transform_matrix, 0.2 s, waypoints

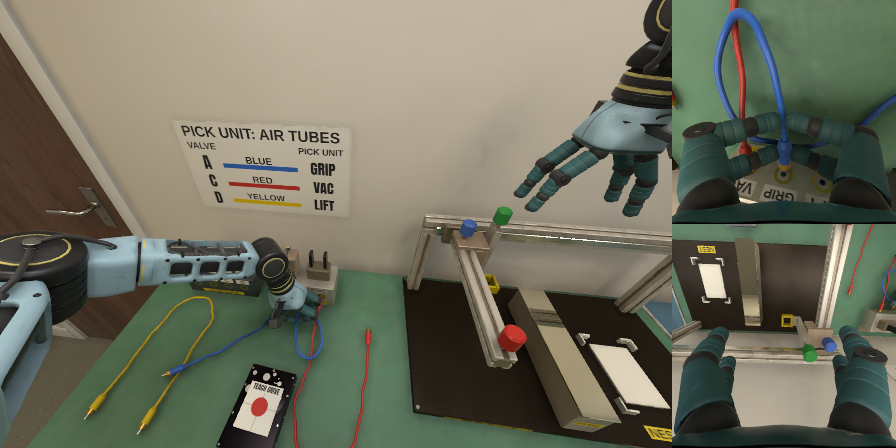R 493 -316 408, 0 0 -100, 0 100 0, 112, tips 19 -66 131, 19 66 131, -19 66 131, -19 -66 131. L 490 130 26, 3 -21 -98, 5 98 -21, 2, tips 19 8 109, 19 -10 108, -19 -11 108, -19 12 108. Base. Camera 140 7 620, 77 7 -63, 9 -100 0
right matrix: -1.000 0.000 -0.002 0.493 0.000 1.000 0.000 -0.316 0.002 0.000 -1.000 0.408; gripper: 0.112; thumb: 0.019 -0.066 0.131; index: 0.019 0.066 0.131; middle: -0.019 0.066 0.131; ring: -0.019 -0.066 0.131
left matrix: -0.999 0.047 0.026 0.490 0.041 0.977 -0.210 0.130 -0.035 -0.209 -0.977 0.026; gripper: 0.002; thumb: 0.019 0.008 0.109; index: 0.019 -0.010 0.108; middle: -0.019 -0.011 0.108; ring: -0.019 0.012 0.108
base: 0.000 0.000 0.000

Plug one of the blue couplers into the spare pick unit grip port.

right matrix: -1.000 0.000 -0.002 0.493 0.000 1.000 -0.001 -0.316 0.002 -0.001 -1.000 0.408
left matrix: -0.998 0.047 0.032 0.491 0.039 0.976 -0.212 0.130 -0.041 -0.211 -0.977 0.022; gripper: 0.000; thumb: 0.019 -0.004 0.099; index: 0.019 0.008 0.093; middle: -0.019 0.005 0.094; ring: -0.019 -0.004 0.094
